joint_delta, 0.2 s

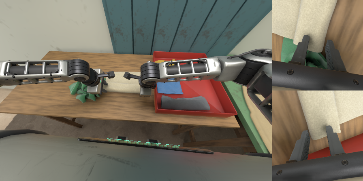R joints 74 20 -99 113 53 -82 6, 384 -10 848, 31 5 -95, 95 2 31, 32. L joints 70 62 -95 129 51 -70 -14, 377 204 847, 31 -6 -95, -95 -4 -31, 32. Torso joints 412. Base. Head 5 58. Camera 109 6 1270, 53 5 -85, 9 -100 0

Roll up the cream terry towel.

R478495475496438513523500 L466496486493425526525501 B500500500
